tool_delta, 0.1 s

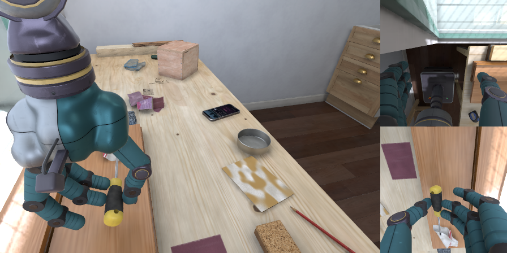R -163 346 256, -1 100 2, -98 0 -20, 27, tips 0 -50 236, 37 41 237, 0 5 230, -37 2 229. L -256 243 -318, 0 100 0, -26 0 97, 202, tips 0 120 232, 37 -117 234, 0 -117 234, -37 -117 234. Camera 480, 1 58 82, 100 -2 0

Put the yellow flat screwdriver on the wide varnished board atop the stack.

R523514512500501504485t500509499i500500500m500490495r500494497 L500500500
